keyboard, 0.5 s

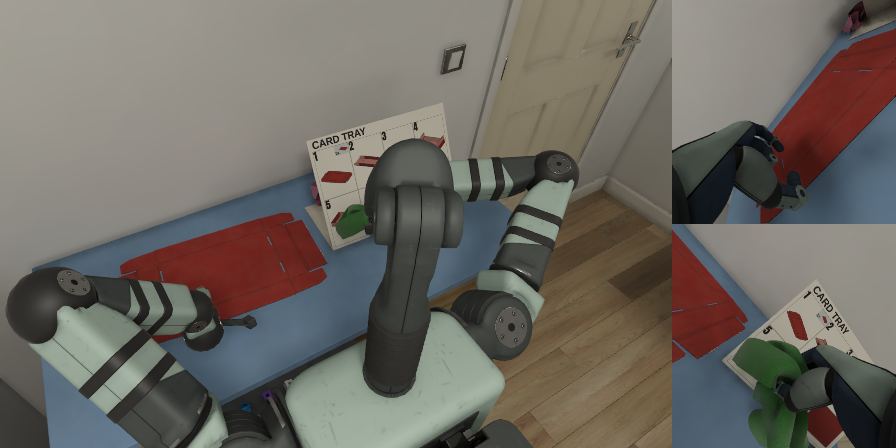R 90 756 763, -6 99 14, -38 -15 91, 0, tips 16 40 100, 18 52 106, 3 49 106, -11 43 103. L -279 829 550, -11 97 24, 41 26 -87, 20, tips 14 -17 90, 14 -61 91, 5 -37 63, -8 -33 55. Base. Camera 911, 0 71 71, 100 0 0

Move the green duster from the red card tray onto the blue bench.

R> d99 f9 w42 e7
